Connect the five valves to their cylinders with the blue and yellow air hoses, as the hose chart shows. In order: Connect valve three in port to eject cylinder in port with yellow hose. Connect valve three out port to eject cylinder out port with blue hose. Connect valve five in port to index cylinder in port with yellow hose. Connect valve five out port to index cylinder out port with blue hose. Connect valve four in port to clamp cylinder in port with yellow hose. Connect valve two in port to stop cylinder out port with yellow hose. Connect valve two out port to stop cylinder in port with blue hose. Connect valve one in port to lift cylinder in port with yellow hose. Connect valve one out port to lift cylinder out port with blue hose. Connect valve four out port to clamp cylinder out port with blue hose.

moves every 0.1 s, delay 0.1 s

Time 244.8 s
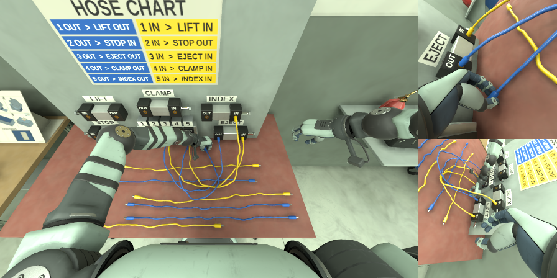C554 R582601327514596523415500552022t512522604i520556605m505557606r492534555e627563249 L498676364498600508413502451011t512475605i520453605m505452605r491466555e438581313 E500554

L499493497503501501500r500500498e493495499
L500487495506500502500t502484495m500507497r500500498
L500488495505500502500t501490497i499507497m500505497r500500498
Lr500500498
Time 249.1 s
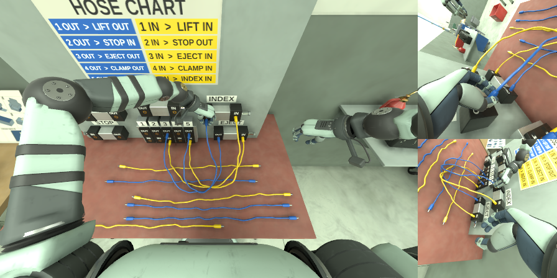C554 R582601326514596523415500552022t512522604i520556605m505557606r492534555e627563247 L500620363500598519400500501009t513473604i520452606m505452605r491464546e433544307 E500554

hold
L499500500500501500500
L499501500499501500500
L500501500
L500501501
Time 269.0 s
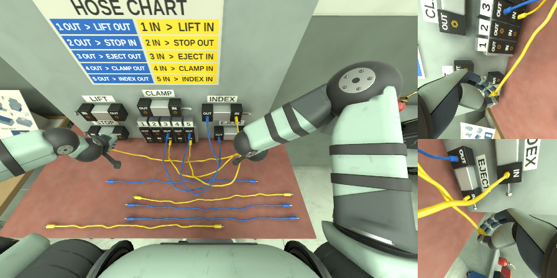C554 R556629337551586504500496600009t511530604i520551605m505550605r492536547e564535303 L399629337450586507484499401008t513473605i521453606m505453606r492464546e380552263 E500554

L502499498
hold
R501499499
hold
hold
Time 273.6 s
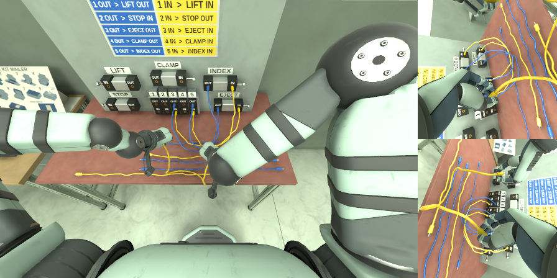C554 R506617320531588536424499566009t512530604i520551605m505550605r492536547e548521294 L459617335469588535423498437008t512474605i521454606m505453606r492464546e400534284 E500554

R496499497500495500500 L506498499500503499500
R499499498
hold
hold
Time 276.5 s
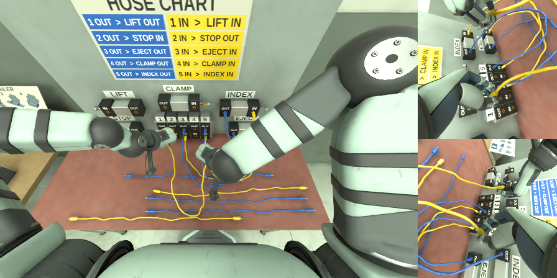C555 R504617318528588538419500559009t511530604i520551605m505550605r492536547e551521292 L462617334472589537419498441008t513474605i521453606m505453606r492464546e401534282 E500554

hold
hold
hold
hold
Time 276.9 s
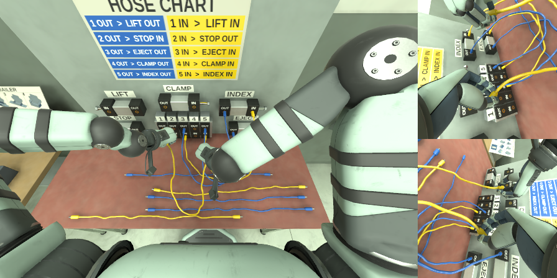C554 R503617319528588538419500559009t511530604i520551605m505550605r492536547e551522295 L462617335472588537419499441008t513474605i521453606m505453606r492464546e400535285 E500554

hold
hold
Rt503514495m499491496
hold
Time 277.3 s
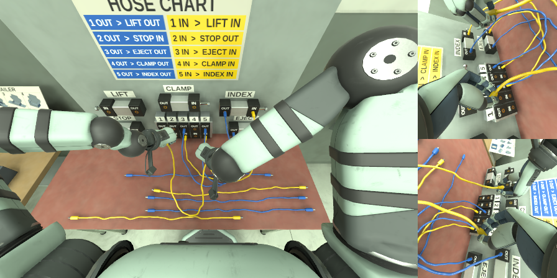C554 R503617319528588538419500559009t511530604i520551605m505550605r492536547e551522294 L462617335472589537419498441008t513474605i521453606m505453606r492464546e400535284 E500554

hold
hold
R498497504500497500500 L505508501500503500500
R494493509500493500500 L510516502500508500500
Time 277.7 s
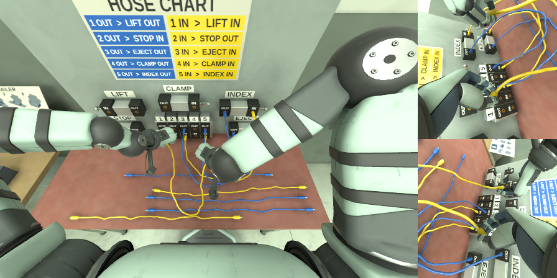C554 R503617319528588538419500559009t512529604i520551605m505550605r492536547e551522295 L462617335472589537419498441008t513474605i521453606m505453606r492464546e400535284 E500554

R492491514499489501500 L514524504499511500500
R490489517499486501500t502515495i499493498 L517530506499514499500t502481493i497510496m500509495
R489488520499485501500 L519535507500516499500
R487487521499485500500t502517493i499492497m500490495 L519536506500516499500t502479492i497511496m499510495
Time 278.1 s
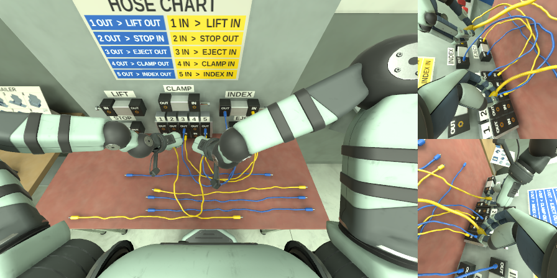C554 R499613326521589541411500546009t512529604i520551605m505550605r492536547e563525297 L468627337478589540411498455008t513474605i520453606m505453606r492464546e400543289 E500554

R487486521499484500500t502520492i499491497 L519536506499517499500t502476491i498512495m499511495
R487487520499484501500t502521491m500489494 L519536506499517499500t503475490i498513495m499512494
R487489523498484501500 L520537508499517499500e516529519
R488491526497485501500 L519537510498516499500t503474490e520529519
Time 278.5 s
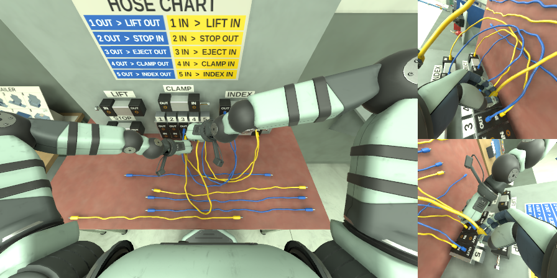C554 R492607337509590543402500520008t512530604i520551605m506550605r492536547e571530299 L477646341491590543402499482007t512473605i522454606m506453606r492464546e406558299 E500554

R490497529495487501500 L516538516495513499500e523527518
R491504531492489501500 L512536523492510499500
R495511532490494501500 L507528529489506499500
R499514531489498501500 L503519531488502500500
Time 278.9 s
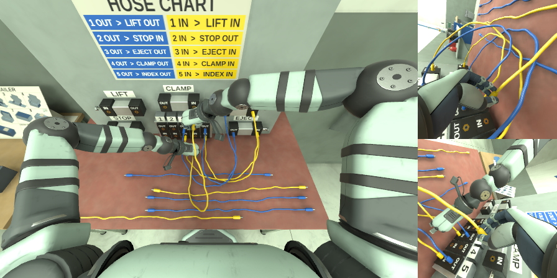C554 R487607348501593537400500503008t512530604i520551605m506550605r492536547e569535302 L483661348500593537400500500007t512473605i522455606m506453606r492464546e415567305 E500554

R501509526491500501500 L500508526491500500500
R501502518494500500500 L500500518495499500500
R500499508 L500498508498499500500t503477492i496511496m499512495
Lt502480493i496509496m499510495
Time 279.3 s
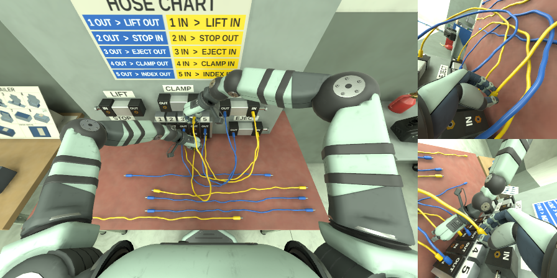C555 R487611359500597523400500501008t512530604i520551605m506550605r492536547e562541305 L484667358500597523400500502007t512473605i522455606m506453606r492464546e425572308 E500554

Rt502517493i498492497m499490495 L500499499m499510495
Rt502513495i498494498m499492497 Li497510496
hold
R501499499t502514495i499494498
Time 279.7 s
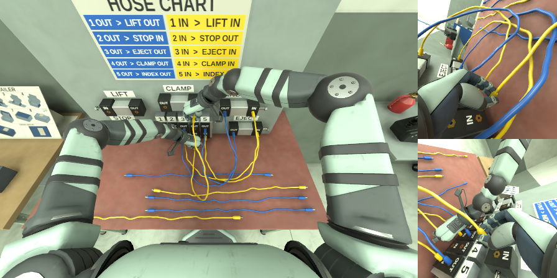C554 R487611361500597523400500501009t512530604i519551605m506550605r492536547e561542306 L484667359501597523400500501008t512474605i521454606m506453606r492464546e425573309 E500554

L500499499
R500498499 L499499499
hold
hold
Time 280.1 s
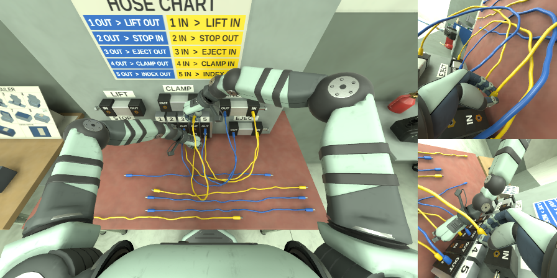C554 R487611361500597523400500501009t512530604i519551605m505550605r492536547e561542306 L484667359500597523400500501007t512474605i521454606m506453606r492464546e425573309 E500554

hold
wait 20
Rt501514495m499492496
hold
hold
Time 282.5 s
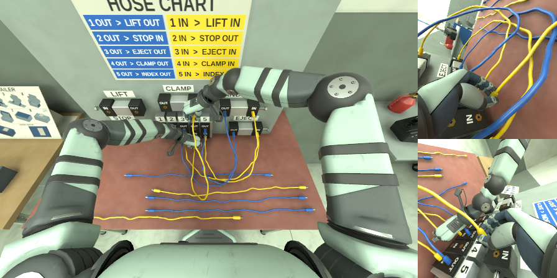C554 R487611361500597523400500501009t512530604i519551605m505550605r492536547e561542306 L484667359500597523400500501007t512474605i521454606m506453606r492464546e425573309 E500554

hold
hold
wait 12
Lt503479493i496511496
hold
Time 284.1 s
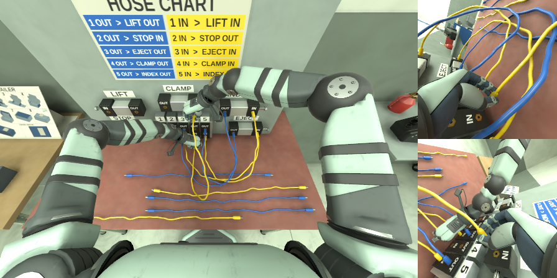C554 R487611361500597523400500501009t512530604i519551605m505550605r492536547e561542306 L484667359500597523400500501008t512474605i521454606m506453606r492464546e425573309 E500554

hold
hold
Rt500514495
hold
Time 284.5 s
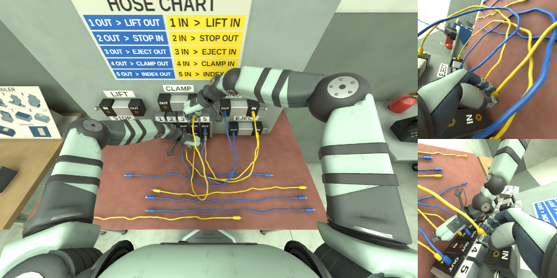C554 R487611361500597523400500501009t511530604i519551605m505550605r492536547e561542306 L484667359500597523400500501008t512474605i520454606m506453606r492464546e425573309 E500554

hold
hold
hold
hold
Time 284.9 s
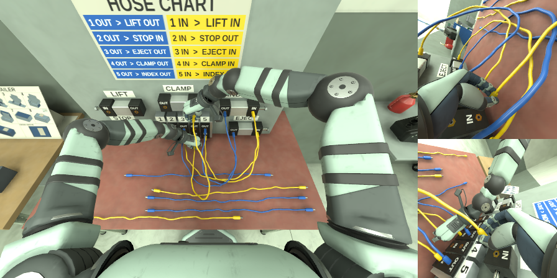C554 R487611361500597523400500501009t510530604i519551605m505550605r492536547e561542306 L484667359500597523400500501008t512474605i520454606m506453606r492464546e425573309 E500554

hold
hold
hold
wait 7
Rt503514495
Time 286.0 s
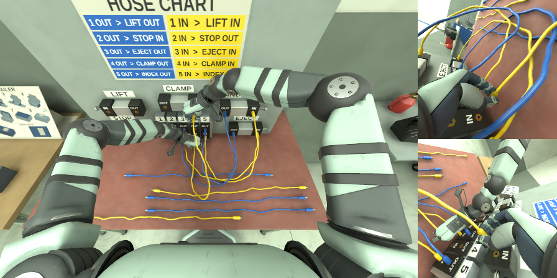C554 R487611361500597523400500501009t510530604i519551605m505550605r492536547e561542306 L484667359500597523400500501008t512474605i520454606m506453606r492464546e425573309 E500554

hold
hold
hold
hold
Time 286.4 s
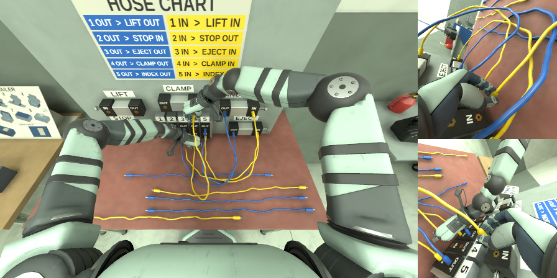C554 R487611361500597523400500501009t511530604i519551605m505550605r492536547e561542306 L484667359500597523400500501008t512474605i520454606m506453606r492464546e425573309 E500554

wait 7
Lt502479493i498510496m499509496
hold
hold
hold
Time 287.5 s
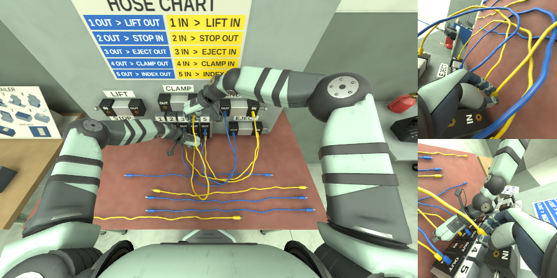C554 R487611361500597523400500501009t511530604i519551605m505550605r492536547e561542306 L484667359500597523400500501008t512474605i520454606m505453606r492464546e425573309 E500554

R501500506500499500500 L500498506497500500500
R501500513500497500500 L500497514495500500500
R501501516500496500500 L500498517495501500500
R501501516500497500500 L500498517496501500500
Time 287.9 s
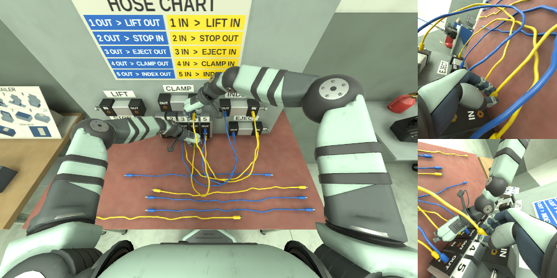C554 R487611365500597523400500498009t511530604i519551605m505550605r492536547e559543307 L484666364501598518400500502008t512474605i520454606m505453606r492464546e428574310 E500554

R501501513500498500500t502516494i499493497m500490495 L500498514497500500500
R501499510t502518493i499491497 L500498509
R500499505t502516494i499493498m500491496 L501499505
R499500501t502514495i499494498m500492496 L502500502
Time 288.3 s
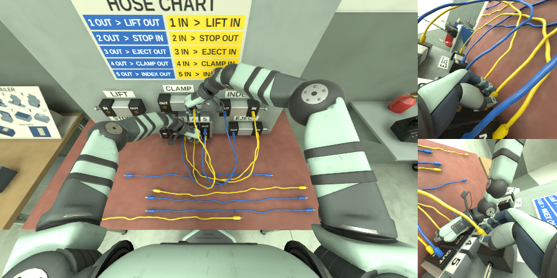C555 R487611371499597523400500496008t511530604i519551605m505550605r492536547e554546308 L483666369501599515400500502008t512474605i520454606m505453606r492464546e435577311 E500554

R500501500
hold
hold
hold
hold
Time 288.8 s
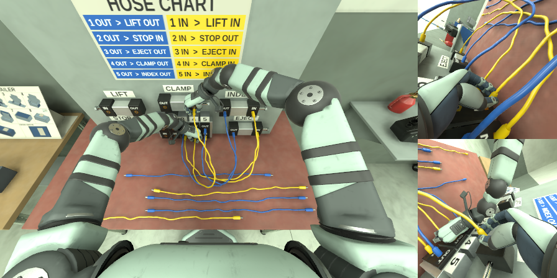C554 R487612371499597523400500496009t511530604i519551605m505550605r492536547e553547308 L484666370501599515400500502008t512474605i520454606m505453606r492464546e436578311 E500554

hold
R501498497 L500498498
L500498497
hold
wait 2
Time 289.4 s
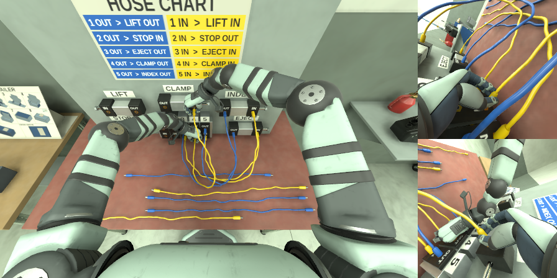C554 R487612371499597523400500496009t511530604i519551605m505550605r492536547e553547308 L484666370501599515400500502008t512474605i520454606m505453606r492464546e436578311 E500554

R500500500499501500500 L501500500
R499501501 L501501501501500500500
R499502501499501500500 L501501500
R499501500 L501501500
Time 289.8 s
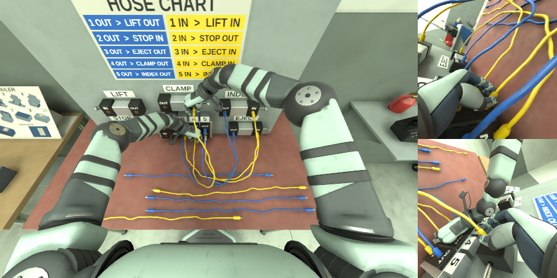C554 R486612372499598521400500497009t511530604i519551605m505550605r492536547e552548308 L484667370501599515400500502008t512474605i520454606m505453606r492464546e436579311 E500554

R500500500 L501500501
R501499500 L501499501
R501499500
hold
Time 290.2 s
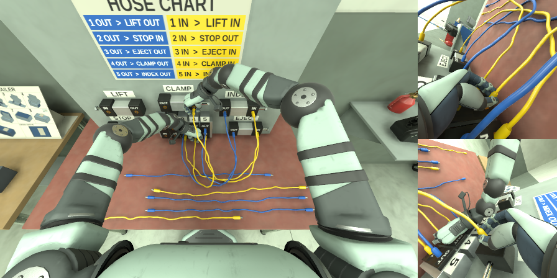C554 R486612373499598521400500497009t511530604i519551605m505550605r492536547e551548309 L484667371501599515400500502008t512474605i520454606m505453606r492464546e437580311 E500554

hold
Lt502477492i498511496m499511495
Lt502475491i498512495m499512495
Lt502473489i497513494m499513494
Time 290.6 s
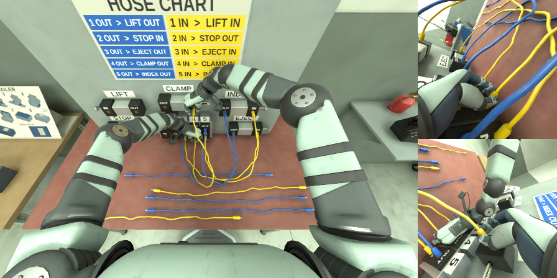C554 R486612373499598521400500497009t511530604i519551605m505550605r492536547e551548309 L484667371501599516400500502008t512474605i521454606m505453606r492464546e438580311 E500554

R501500500 Lt502476491i497511495m499511494
Lt503478492
Rt502515495 Lt502479493i497510496m498510495
Rt502517493i499492497m499491496
